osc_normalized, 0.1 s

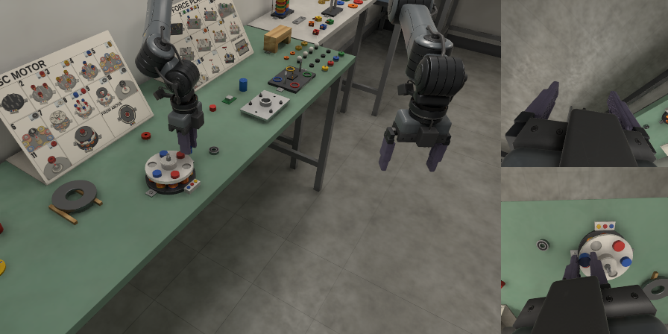R 357 -336 96, 0 0 -100, 92 -40 0, 23. L 570 169 228, 0 0 -100, 0 -100 0, 94. Base. Camera 1244 -185 788, -76 2 -65, 0 100 3

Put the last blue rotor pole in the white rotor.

[0.059, -0.012, -0.033, 0.000, 0.002, 0.023, 0.63, 0.000, 0.000, 0.000, 0.000, 0.000, 0.000, -1.00, 0.000, 0.000, 0.000]
